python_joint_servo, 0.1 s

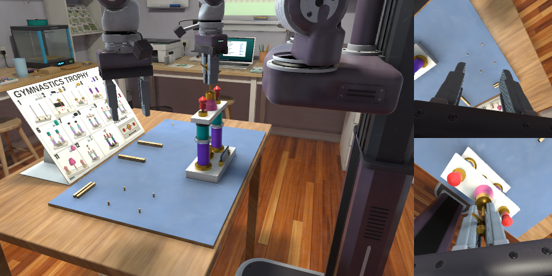R joints -36 10 31 113 0 26 165, 309 -7 283, 0 0 -100, 78 -63 0, 13. L joints 18 16 28 108 0 28 -63, 381 293 275, 0 0 -100, 71 70 0, 53. Torso joints 805. Base. Camera 41 790 471, 30 -86 -40, -94 -33 0
right.servo_j([-0.629, 0.166, 0.534, 1.979, 0.003, 0.461, 2.875])
right.gripper.move(0.013)
left.servo_j([0.311, 0.272, 0.494, 1.883, -0.002, 0.493, -1.100])
left.gripper.move(0.053)
torso.move(0.805)
base.move(0.000, 0.000, 0.000)

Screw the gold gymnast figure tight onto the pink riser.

right.servo_j([-0.627, 0.169, 0.535, 1.977, 0.003, 0.461, 2.897])
right.gripper.move(0.000)
left.servo_j([0.310, 0.272, 0.493, 1.883, -0.002, 0.493, -1.099])
